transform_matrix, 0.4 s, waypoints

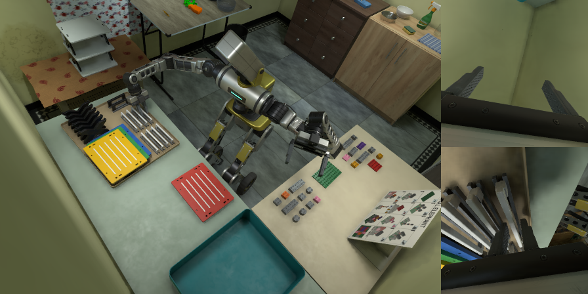R 401 -402 37, 3 42 -91, -100 7 0, 24. L 392 490 482, 93 34 -17, -34 94 0, 110. Base. Camera 1027 524 1268, -50 -30 -81, -65 75 12
right matrix: -0.068 -0.997 0.028 0.401 -0.905 0.074 0.420 -0.402 -0.420 0.003 -0.907 0.037; gripper: 0.024
left matrix: -0.162 -0.342 0.926 0.392 -0.061 0.940 0.337 0.490 -0.985 -0.002 -0.173 0.482; gripper: 0.110
base: 0.000 0.000 0.000

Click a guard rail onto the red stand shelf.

right matrix: -0.081 -0.996 0.033 0.401 -0.903 0.087 0.421 -0.402 -0.422 0.004 -0.907 0.037; gripper: 0.000
left matrix: -0.162 -0.342 0.926 0.392 -0.062 0.940 0.337 0.490 -0.985 -0.003 -0.173 0.482
